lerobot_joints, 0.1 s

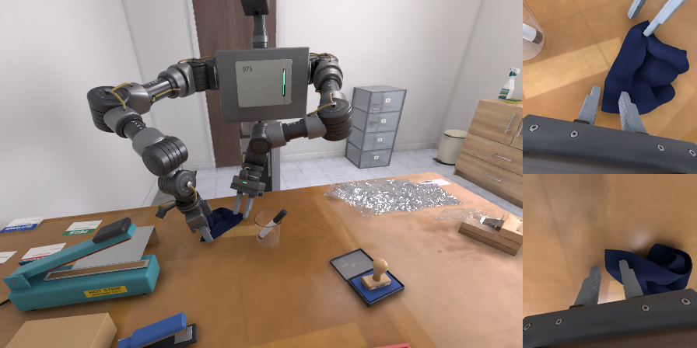R joints 82 37 -108 90 -60 7 38, 515 -249 23, -9 23 -97, -97 -24 3, 30. L joints 73 -9 -107 97 -59 -47 148, 424 -140 23, 40 -35 -85, -62 -78 3, 30. Torso joints 720. Camera 1096 -142 518, -88 10 -46, 14 99 -4
{"right_j1.pos": 82.5, "right_j2.pos": 37.3, "right_j3.pos": -108.3, "right_j4.pos": 89.7, "right_j5.pos": -59.8, "right_j6.pos": 6.5, "right_j7.pos": 38.4, "right_grip.pos": 27, "left_j1.pos": 72.6, "left_j2.pos": -8.9, "left_j3.pos": -107.0, "left_j4.pos": 96.5, "left_j5.pos": -58.8, "left_j6.pos": -46.6, "left_j7.pos": 147.6, "left_grip.pos": 28, "t1.pos": 720.2}

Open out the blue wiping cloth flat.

{"right_j1.pos": 81.6, "right_j2.pos": 37.0, "right_j3.pos": -108.5, "right_j4.pos": 88.8, "right_j5.pos": -59.1, "right_j6.pos": 6.2, "right_j7.pos": 37.8, "right_grip.pos": 27, "left_j1.pos": 71.8, "left_j2.pos": -8.7, "left_j3.pos": -107.7, "left_j4.pos": 95.8, "left_j5.pos": -57.1, "left_j6.pos": -46.9, "left_j7.pos": 145.9, "left_grip.pos": 28, "t1.pos": 720.3}
